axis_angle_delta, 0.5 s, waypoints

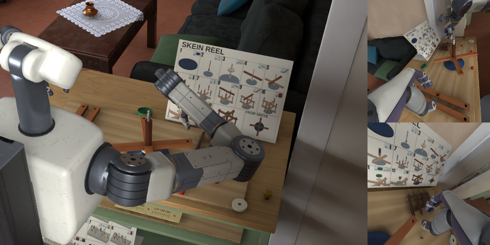R 567 -190 872, -3 0 -100, 78 -62 -2, 23, tips 15 28 125, 24 65 126, 6 66 126, -10 40 66, -21 40 59. L 457 251 931, -22 -27 -94, -78 62 0, 35, tips 15 -22 124, 24 -72 125, 6 -72 126, -10 -40 66, -21 -39 60. Base. Camera -631 -614 1928, 72 28 -64, 40 -92 6

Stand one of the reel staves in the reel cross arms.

right position: 6.8 -10.2 -5.2; rotation: -0.02 -0.03 -1.00 35.3; gripper: 2.3; thumb: 0.0 0.0 0.0; index: 0.0 0.0 0.0; middle: 0.0 0.1 -0.1; ring: 0.0 0.0 0.0; little: 0.0 0.0 0.0
left position: 0.0 0.0 0.0; gripper: 3.5; thumb: 0.0 0.0 0.0; index: 0.0 0.0 0.0; middle: 0.0 0.0 0.0; ring: 0.0 0.0 -0.1; little: 0.0 0.0 0.0
base: 0.0 0.0 0.0
